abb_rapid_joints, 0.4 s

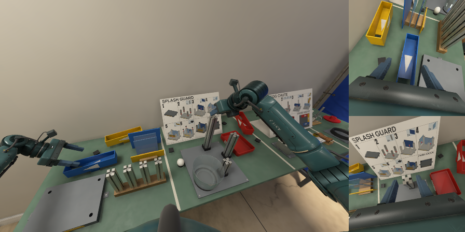R joints 51 41 -34 107 -132 87 25, 575 -224 292, 62 16 -77, 24 -97 0, 48. L joints 27 55 -14 58 -80 88 -91, 477 455 113, 24 -66 -71, -94 -34 0, 80. Torso joints 481. Base. Camera 117 -3 605, 81 -2 -58, -3 -100 0
T_ROB_R: MoveAbsJ [51.3,41.1,-34.1,106.6,-132.1,86.5,25.2], vmax, fine, tool0;
T_ROB_R: g_MoveTo 47.9;
T_ROB_L: MoveAbsJ [26.9,55.3,-13.6,58.0,-80.0,87.6,-91.3], vmax, fine, tool0;
T_ROB_L: g_MoveTo 79.8;
Set_torso [481.1];
Set_base [0.0,0.0,0.0];

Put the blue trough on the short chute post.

T_ROB_R: MoveAbsJ [51.3,41.1,-34.1,106.6,-132.1,86.6,25.3], vmax, fine, tool0;
T_ROB_L: MoveAbsJ [23.7,50.3,-13.4,58.9,-83.2,82.7,-91.8], vmax, fine, tool0;
Set_base [0.0,-0.1,0.0];
